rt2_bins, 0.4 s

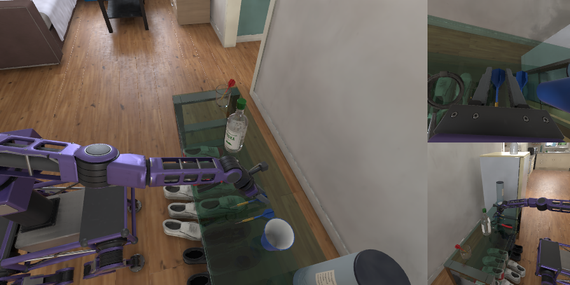R 844 -198 24, 60 -18 -78, -3 -98 20, 31. Camera 554 -433 753, 19 57 -80, 97 -25 4

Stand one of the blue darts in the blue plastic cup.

0 120 130 139 128 128 128 198
